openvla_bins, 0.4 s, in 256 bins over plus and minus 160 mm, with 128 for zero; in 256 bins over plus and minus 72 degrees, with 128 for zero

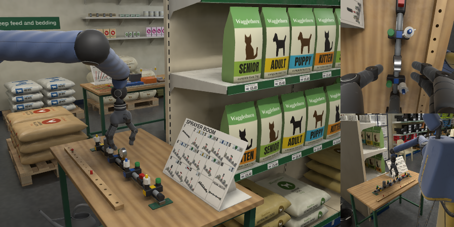R -239 150 1578, 2 96 26, -84 16 -52, 72, tips 0 -48 176, 15 46 178, -15 47 178. Base. Camera 1584, -1 -96 -28

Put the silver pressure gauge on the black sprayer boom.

123 90 98 129 128 129 120 128 128 128 128 128 128 128 128 128 128 128 128
